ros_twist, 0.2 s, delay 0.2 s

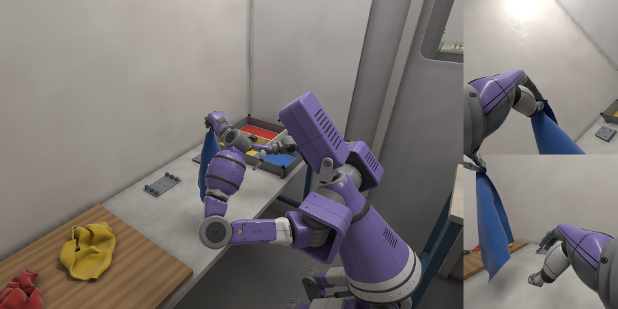R 529 -108 1002, 20 78 -59, 89 11 44, 69, tips 15 5 124, 21 89 125, 4 89 125, -13 90 122. L 555 90 1269, 70 -35 -62, -56 28 -78, 0, tips 12 -47 120, 17 -58 125, 4 -58 125, -12 -53 122. Base. Camera -108 857 1760, 52 -68 -52, -80 -59 -2

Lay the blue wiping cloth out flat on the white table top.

right_twist: {linear: {x: -0.005, y: 0.006, z: 0.006}, angular: {x: 0.15, y: 0.12, z: 0.08}}
right_gripper: {position: 0.067}
right_thumb: {thumb_x: 0.000, thumb_y: 0.000, thumb_z: 0.000}
right_index: {index_x: 0.000, index_y: -0.006, index_z: 0.000}
right_middle: {middle_x: 0.000, middle_y: -0.006, middle_z: 0.000}
right_ring: {ring_x: 0.000, ring_y: -0.006, ring_z: 0.000}
left_twist: {linear: {x: -0.020, y: -0.004, z: -0.005}, angular: {x: 0.01, y: 0.00, z: -0.58}}
left_gripper: {position: 0.000}
left_thumb: {thumb_x: 0.000, thumb_y: 0.000, thumb_z: 0.000}
left_index: {index_x: 0.000, index_y: 0.000, index_z: 0.000}
left_middle: {middle_x: 0.000, middle_y: 0.000, middle_z: 0.000}
left_ring: {ring_x: 0.000, ring_y: 0.000, ring_z: 0.000}
cmd_vel: {linear: {x: 0.000, y: 0.000}, angular: {z: 0.00}}
